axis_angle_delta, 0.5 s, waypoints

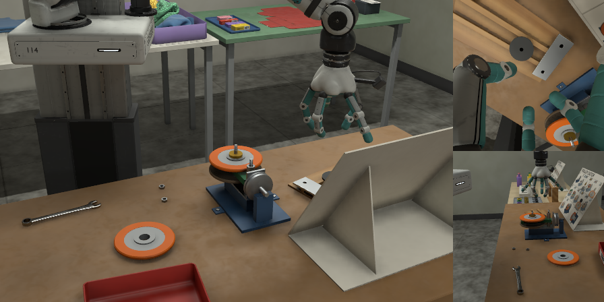R 306 657 161, 0 1 -100, 23 -97 -1, 60, tips 0 -37 146, 112 -36 130, 22 31 146, -23 32 147, -109 -36 133. Camera 1439 381 664, -89 3 -45, 3 100 1

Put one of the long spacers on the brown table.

position: 5.1 -10.4 2.0; rotation: -0.08 0.01 -1.00 3.6; gripper: 4.9; thumb: 0.0 0.6 0.0; index: 0.1 0.0 -0.1; middle: -0.4 -0.5 0.0; ring: 0.4 -0.6 0.0; little: -0.4 -0.1 -0.4
